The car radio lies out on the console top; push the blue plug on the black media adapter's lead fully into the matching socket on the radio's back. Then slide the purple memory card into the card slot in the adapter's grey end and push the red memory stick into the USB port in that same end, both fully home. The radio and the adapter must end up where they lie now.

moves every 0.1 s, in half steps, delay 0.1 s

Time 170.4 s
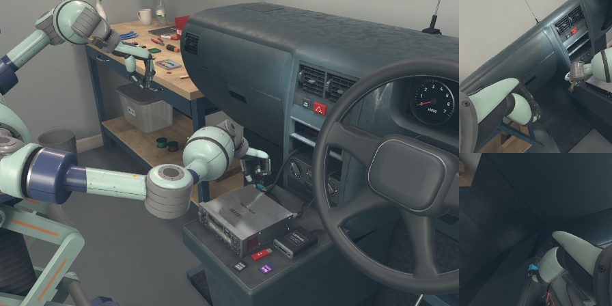C529 R517673516517597480576500564003t515533624i516558626m506544568r490540560e463621429 L436600532510600502412510454000t514455623i520449626m506451625r488449622e356567582

Rt500506499m500500497r500501498
R496498501
R491498505
R488498508
R487500510
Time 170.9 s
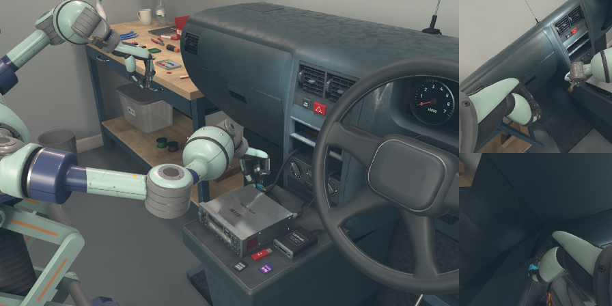C529 R516673517517597480576500564003t515533624i516558626m506544566r490541558e463621430 L436600532510600502412510454000t514455623i520449626m506451625r488449622e356567582

R487500510e499498528
R488502508e499500528
R491500505
hold
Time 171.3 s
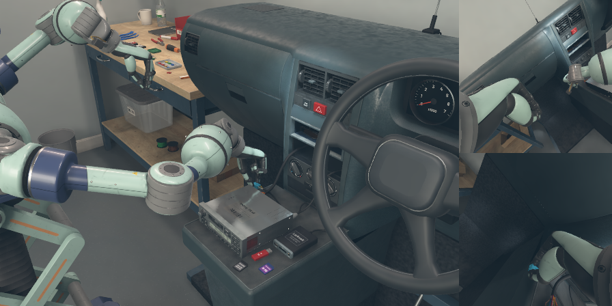C529 R514673519517597480576500564003t515533624i516558626m506544566r490541558e463620432 L436600532510600502412510454000t514455623i520449626m506451625r488449622e356567582

hold
hold
Rt500503499i500497499
Rt501500500i500499500
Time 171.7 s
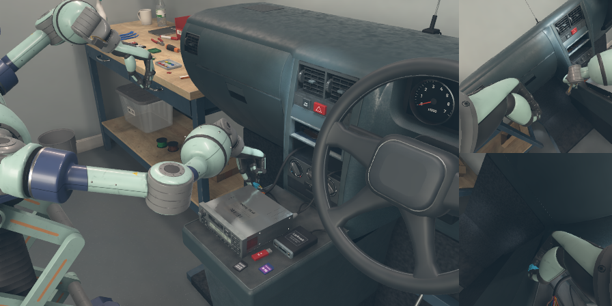C529 R514673519517597480576500564003t515533624i516558626m506544566r490541558e463620432 L436600532510600502412510454000t514455623i520449626m506451625r488449622e356567582

Rt500499500i500501500
hold
Rt500499500i500501500
Rt500499500i500502500
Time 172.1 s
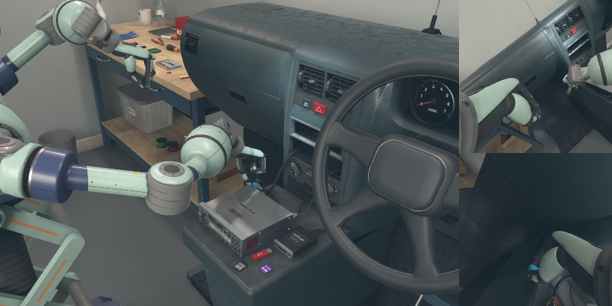C529 R514673519517597480576500564005t515532625i516560626m506544566r490541558e463620432 L436600532510600502412510454000t514455623i520449626m506451625r488449622e356567582

Rt500495500i499505500
Ri499506500m500499503r500499504
Rt500497500m500499505r500499505
Rm500500504r500499506
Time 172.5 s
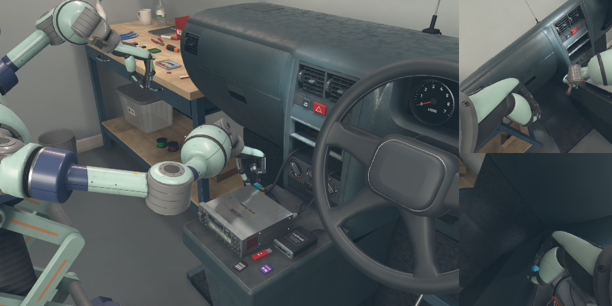C529 R514673519517597480576500564012t515527625i515565626m506543567r490541560e463620432 L436600532510600502412510454000t514455623i520449626m506451625r488449622e356567582

R496498498m500501504
Rm500501503
Rm500500502r500500501
Rm500500502r500500501
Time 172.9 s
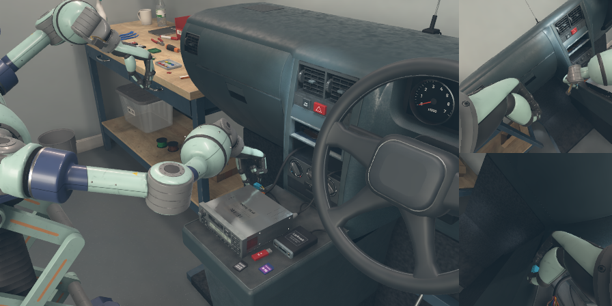C529 R514673519517597480576500564013t515527625i515566626m506544573r490540566e463620432 L436600532510600502412510454000t514455623i520449626m506451625r488449622e356567582

hold
Rm500500502
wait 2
R502498493501498499500
R506498489
R509498486500498500500
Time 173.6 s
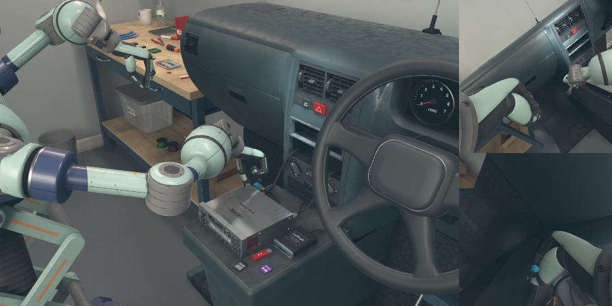C529 R515673519517597481576499565013t515527625i515566626m506544574r490540566e463620431 L436600532510600502412510454000t514455623i520449626m506451625r488449622e356567582

R509498486500496500500
R507498487
R505498490500498500500
hold
